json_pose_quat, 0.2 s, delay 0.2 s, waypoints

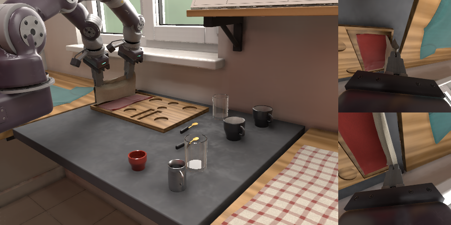R 642 -51 902, 17 31 -93, 24 91 35, 2. L 501 -12 903, 32 27 -91, 24 91 35, 2. Base. Camera -333 -745 1161, 83 44 -34, 45 -89 -4
{"right": {"position": [0.642, -0.051, 0.902], "rotation": [0.065, 0.133, 0.974, 0.170], "gripper": 0.002}, "left": {"position": [0.501, -0.012, 0.903], "rotation": [0.139, 0.146, 0.966, 0.161], "gripper": 0.002}, "base": [0.000, 0.000, 0.000]}

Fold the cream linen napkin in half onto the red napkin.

{"right": {"position": [0.641, -0.061, 0.896], "rotation": [0.065, 0.137, 0.975, 0.165], "gripper": 0.004}, "left": {"position": [0.496, -0.025, 0.897], "rotation": [0.139, 0.145, 0.967, 0.156], "gripper": 0.000}}
